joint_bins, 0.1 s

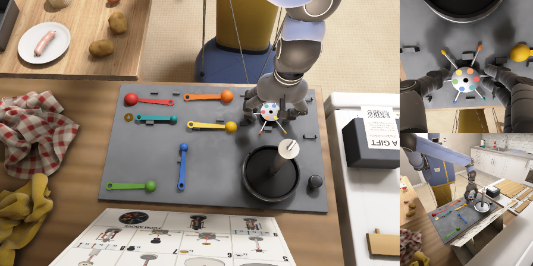R joints 121 5 -116 103 -61 24 -84, 681 136 883, 0 0 -100, 2 -100 0, 68, tips 0 -46 177, 15 44 178, -15 44 178. Torso joints 530. Base. Camera 1040 48 1555, -37 -12 -92, -21 98 -5

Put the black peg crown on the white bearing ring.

128 127 128 128 127 128 129 110 128 130 128 128 126 128 128 126 128 128 128 128 128
